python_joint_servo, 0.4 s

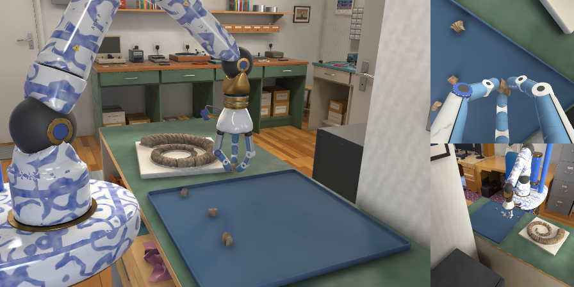R joints -28 25 -24 111 15 46 -5, 490 86 83, 0 0 -100, 100 1 0, 16, tips 0 -14 146, 14 8 146, -16 8 146. Torso joints 530. Base. Camera 78 -716 441, 39 86 -32, 91 -41 2
arm.servo_j([-0.495, 0.431, -0.417, 1.938, 0.263, 0.810, -0.080])
arm.gripper.move(0.016)
arm.move_thumb(0.000, -0.014, 0.146)
arm.move_index(0.014, 0.008, 0.146)
arm.move_middle(-0.016, 0.008, 0.146)
torso.move(0.530)
base.move(0.000, 0.000, 0.000)

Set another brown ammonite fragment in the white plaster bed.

arm.servo_j([-0.560, 0.455, -0.329, 1.873, 0.219, 0.835, -0.207])
arm.gripper.move(0.001)
arm.move_thumb(0.000, -0.011, 0.145)
arm.move_index(0.007, 0.006, 0.143)
arm.move_middle(-0.007, 0.006, 0.142)
